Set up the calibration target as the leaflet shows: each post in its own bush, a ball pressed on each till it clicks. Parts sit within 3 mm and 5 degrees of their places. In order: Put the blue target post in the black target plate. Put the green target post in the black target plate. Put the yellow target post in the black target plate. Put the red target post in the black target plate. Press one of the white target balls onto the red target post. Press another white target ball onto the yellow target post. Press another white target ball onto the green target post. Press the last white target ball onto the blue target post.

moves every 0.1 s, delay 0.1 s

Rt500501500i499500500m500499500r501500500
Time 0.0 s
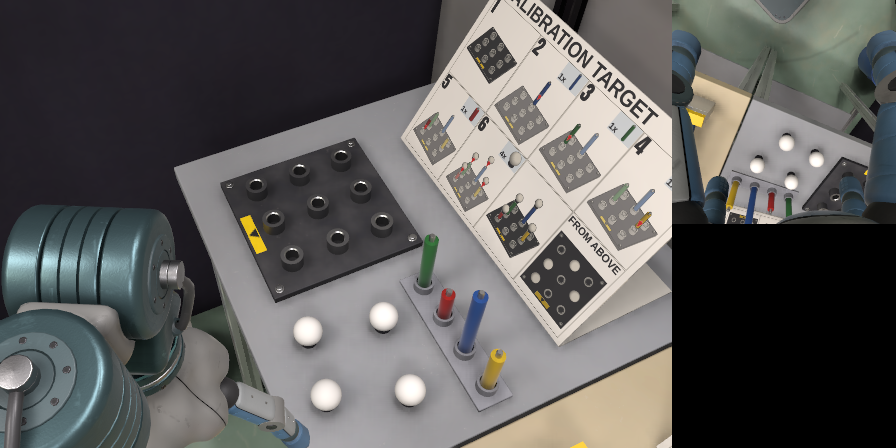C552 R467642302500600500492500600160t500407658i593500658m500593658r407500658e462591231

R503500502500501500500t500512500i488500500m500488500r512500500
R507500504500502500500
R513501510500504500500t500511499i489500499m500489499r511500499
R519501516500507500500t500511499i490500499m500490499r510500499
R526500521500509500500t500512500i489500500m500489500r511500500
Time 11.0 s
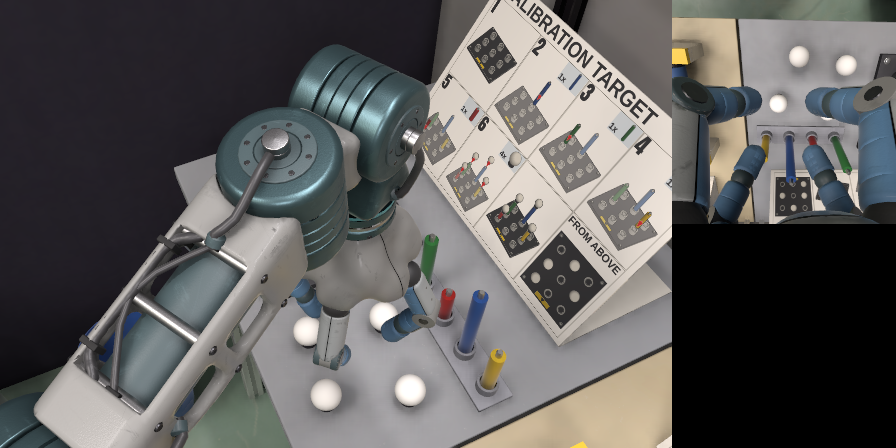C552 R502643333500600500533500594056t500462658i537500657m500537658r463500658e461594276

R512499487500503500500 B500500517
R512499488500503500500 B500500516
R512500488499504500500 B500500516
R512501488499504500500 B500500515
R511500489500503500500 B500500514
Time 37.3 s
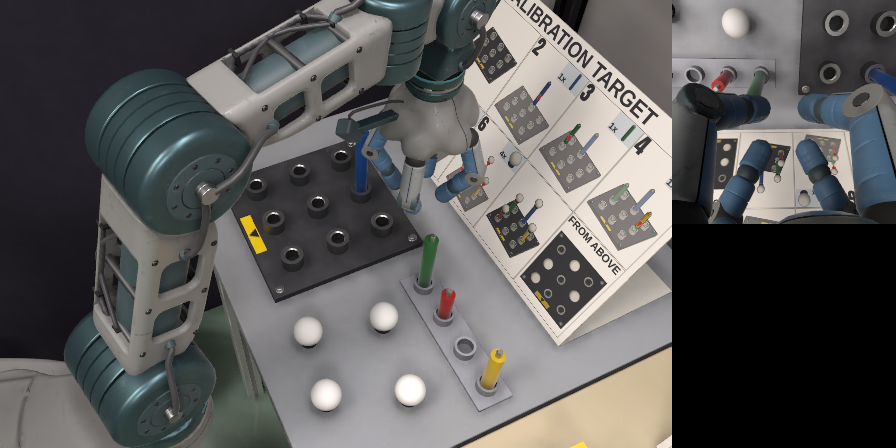C552 R525660384501600501534499594038t500471657i529500658m500528657r471500657e468595338

R506528488499500500500
R502531495
R501530499
R500528500
R500526500
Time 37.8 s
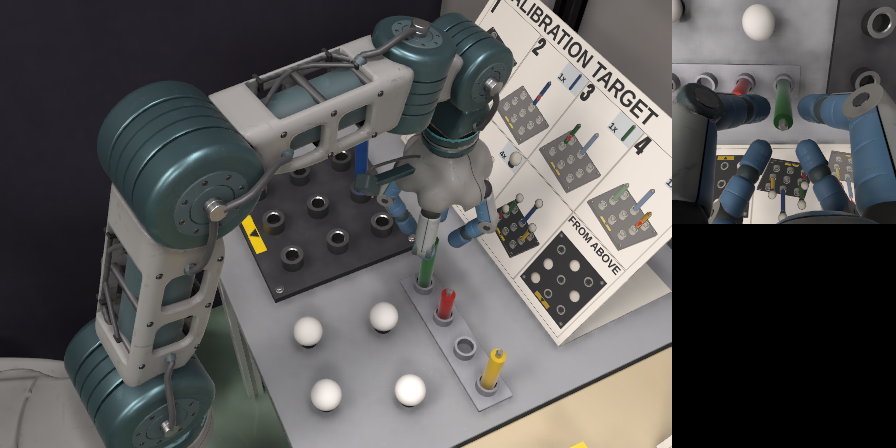C552 R528674379500600500533500594038t500471657i529500658m500528657r471500657e471595338

R500521501500500500500
R499517501
R499512501
R499508500
R500503500
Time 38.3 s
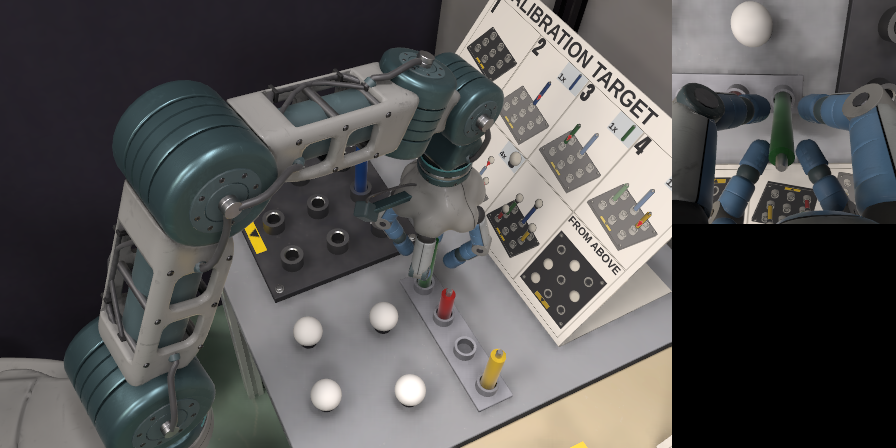C552 R528683379500600500533500594038t500471657i529500658m500528657r471500657e472596339

hold
hold
R501500500t500503499i494500498m500495498r505500498
R502500499t500511496i482500492m500483493r517500493
Rt500504500i495500500m500496500r504500500
Rt500501502i499500502m500500502r500500502
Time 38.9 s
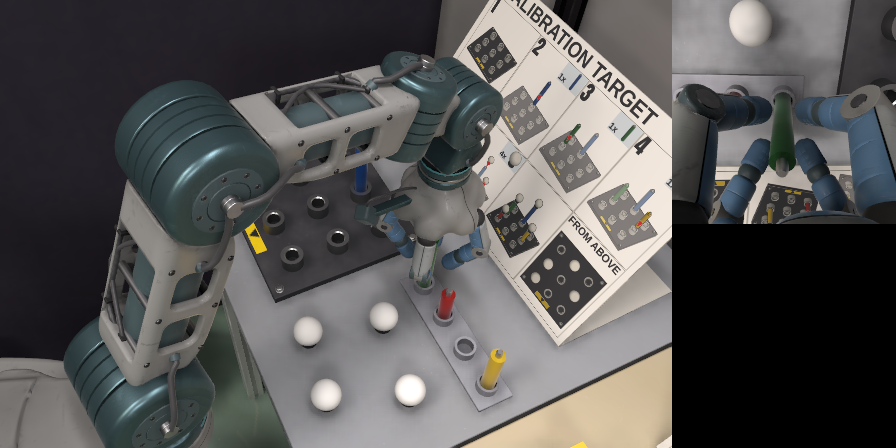C552 R528684379500600500533500594022t500478655i519500654m500519654r480500654e473597339

Rt500500503i503500504m500503504r497500504
Rt500503501i498500502m500499502r501500502
Rt500505500i496500501m500496501r504500501
Rt500506500i494500500m500495500r505500500
Rt500506500i494500500m500494500r506500500
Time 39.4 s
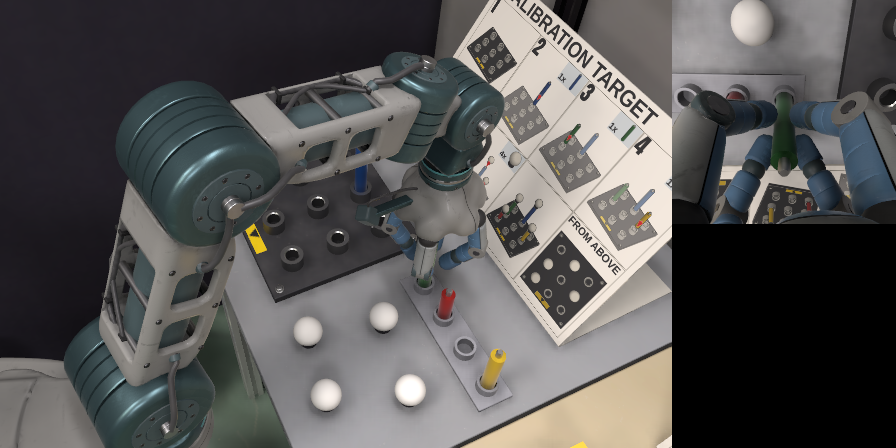C552 R528684379500600500533500594020t500481658i519500658m500520658r480500658e473597339

Rt500506500i494500500m500494500r506500500
Rt500506497i491500496m500492496r508500496
Rt500517490i474500483m500475484r525500484
Rt500526481i461500468m500461469r539500469
Rt500529479i458500464m500458465r542500465
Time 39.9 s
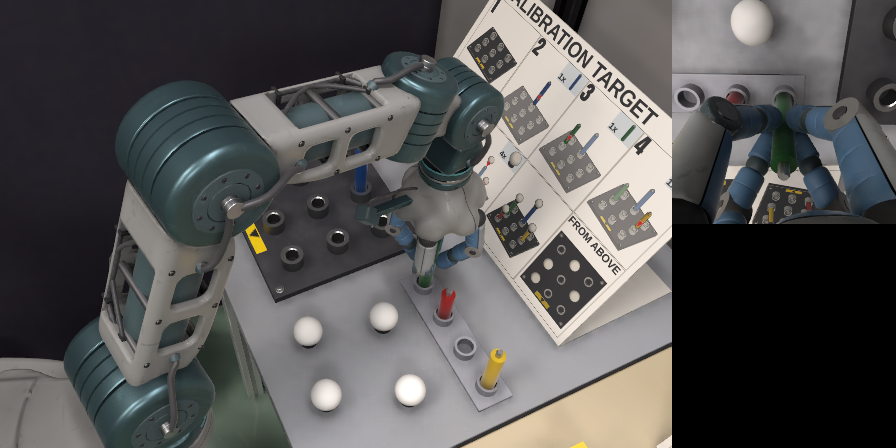C552 R528684379500600500533500594012t500485657i514500658m500516657r484500657e473597339

Rt500528480
Rt500527481
Rr541500466
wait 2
R500497500
R500494500
R500489500
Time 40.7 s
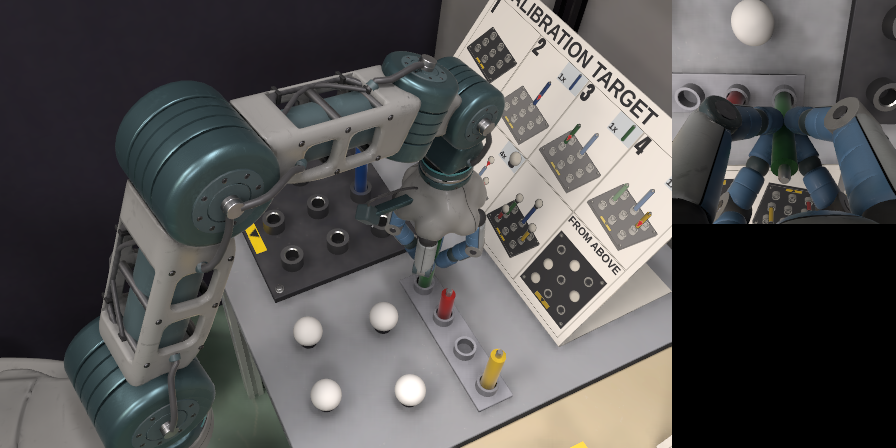C552 R528683379500600500533500594011t500486656i514500657m500515657r484500657e472596339

R501484500
R499478500
R497475501
R490476505
R483479510
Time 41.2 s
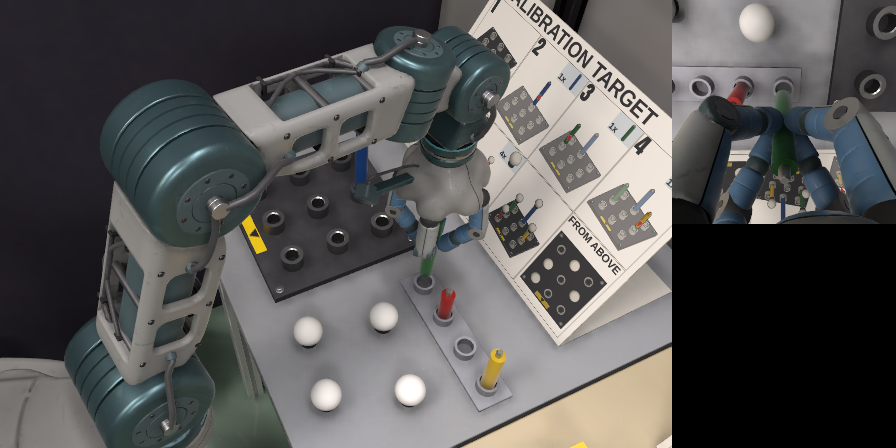C552 R528673379500600500534500594011t500486656i514500657m500515657r484500657e470595338

R474486514
R467492516
R464496518e484496498
R463498520
R462499519
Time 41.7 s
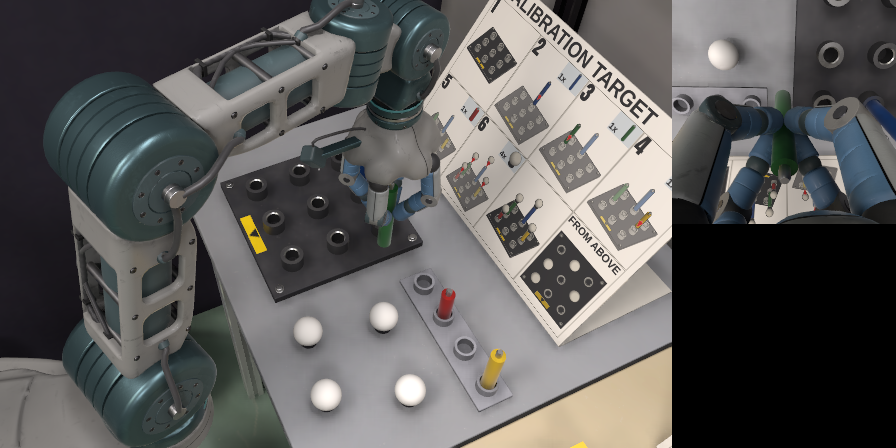C552 R510668388501600500534500594011t500486656i514500657m500515657r484500657e460592337

R461499520
R462499523500500501500
R465498526
R471498532t500526482
R477498536
